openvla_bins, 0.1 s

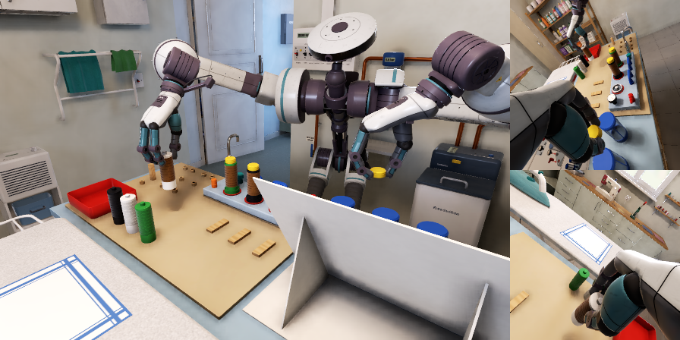R -241 -37 852, 2 92 38, -53 33 -78, 29, tips 21 32 153, 30 81 155, 6 81 154. L 268 -3 681, 2 92 38, 98 5 -18, 21, tips 22 -38 153, 29 -79 154, 6 -80 154. Base. Camera 479, -2 -92 -38

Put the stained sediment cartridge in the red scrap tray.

113 126 135 128 130 129 30 128 128 128 128 128 128 128 128 128 128 128 128 128 128 128 14 128 128 128 128 128 128 128 128 128 128 128 128
